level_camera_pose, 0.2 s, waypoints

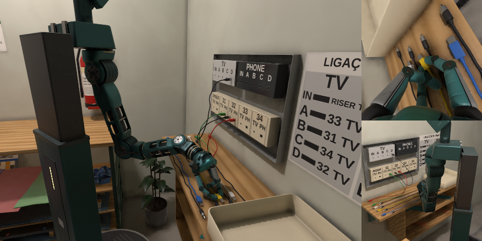R 138 473 639, 43 72 -55, -44 70 56, 25, tips 0 30 107, 14 8 153, -14 8 154. Base. Camera 493, 0 30 95, 100 -1 0
R535618410543572445456570556025t500500500i500500500m500500500 B500500500

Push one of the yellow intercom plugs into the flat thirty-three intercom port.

R535619410542572445456570557010i493497497m507499498
